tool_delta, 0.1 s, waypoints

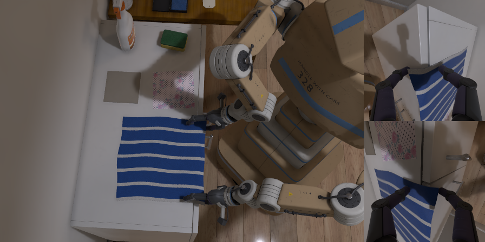R 62 1336 475, -61 79 4, 79 61 -4, 60, tips 0 -39 146, 0 38 147. L 49 1339 206, -68 73 3, -73 -68 4, 60, tips 0 39 146, 0 -38 147. Camera 1331, 0 94 35, 100 0 0

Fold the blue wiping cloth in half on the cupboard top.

R500500499500499499499t500502500i500497500 L500500500500500500499t500498500i500502500
